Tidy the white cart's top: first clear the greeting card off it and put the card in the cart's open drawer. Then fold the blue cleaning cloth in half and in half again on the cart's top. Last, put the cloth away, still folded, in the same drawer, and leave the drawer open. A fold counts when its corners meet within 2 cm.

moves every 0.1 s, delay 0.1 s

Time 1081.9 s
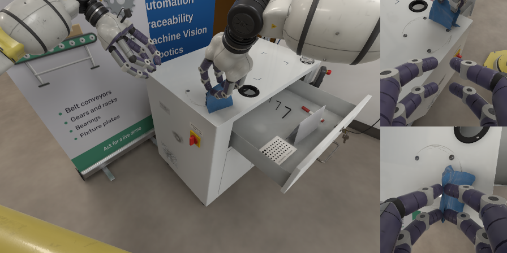C546 R526609412491589545564540434000t529488735i529513735m471511734r471486734e628531303 L459604438567571480471500404022t530524734i529476735m471476735r471524735e348573354

R500500500
hold
hold
hold
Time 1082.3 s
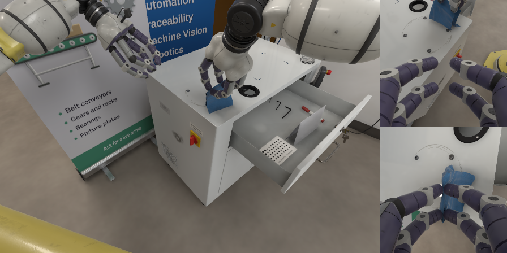C546 R526609412491589544564540434000t529488735i529513735m471511734r471486734e628531303 L459604438567571480471500404022t530524734i529476735m471476735r471524735e348573354

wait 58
R501502500499500502500
R502504500497500504500
R505507499496500505500
R506508496495500504500
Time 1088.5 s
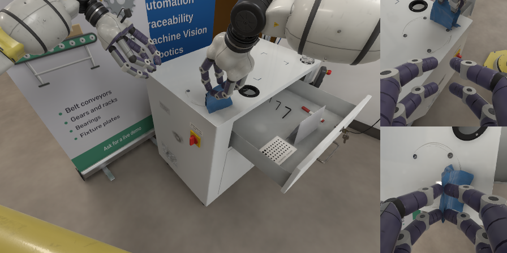C546 R527611412488590542562540433000t529488735i529513735m471511734r471486734e629533303 L459604438567571480471500404022t530524734i529476735m471476735r471524735e348573354

R507507493495500503500
R508507492496500502500
R508508491496500501500
R508508491496500500500
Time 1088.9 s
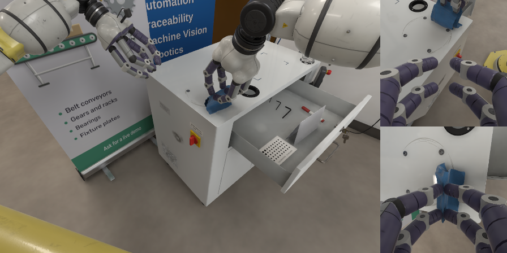C546 R530614409484592536561538430000t529488735i529513735m471511734r471486734e633537302 L459604438567571480471500404022t530524734i529476735m471476735r471524735e348573354

R507507491495501499500
R507508491494501499500
R506507494495500500500
R505505496496500500500
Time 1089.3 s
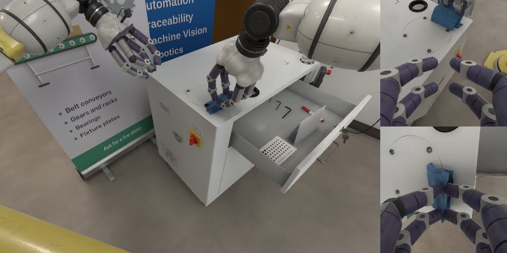C546 R533618404485594530560533427000t529488735i529513735m471511734r471486734e635538302 L459604438567571480471500404022t530524734i529476735m471476735r471524735e348573354

R503502498
hold
hold
hold
